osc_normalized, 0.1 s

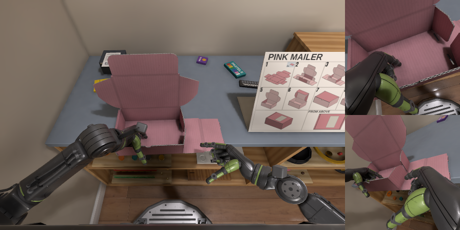R 278 -109 65, -5 93 -37, 100 5 -3, 72, tips 15 -12 123, 15 106 123, 6 44 74, -10 41 66, -21 39 59. L 345 100 27, -16 -37 -91, -97 -10 21, 70, tips 16 13 123, 15 -101 125, 6 -44 75, -10 -40 66, -21 -39 60. Base. Head 0 54. Camera 91 -1 571, 59 0 -81, 0 -100 0

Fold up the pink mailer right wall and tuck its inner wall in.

[-0.018, 0.003, -0.030, 0.066, 0.073, -0.032, -0.50, 0.000, 0.000, 0.000, 0.000, 0.000, 0.000, 0.000, 0.000, 0.000, 0.000, 0.000, 0.000, 0.000, 0.000, 0.000, 0.000, 0.000, 0.000, 0.000, 0.000, 0.000, -0.14, 0.000, 0.000, 0.000, 0.000, 0.000, 0.000, 0.000, 0.000, 0.000, 0.000, 0.000, 0.000, 0.000, 0.000, 0.000, 0.000, 0.000, 0.000, 0.000, 0.000]
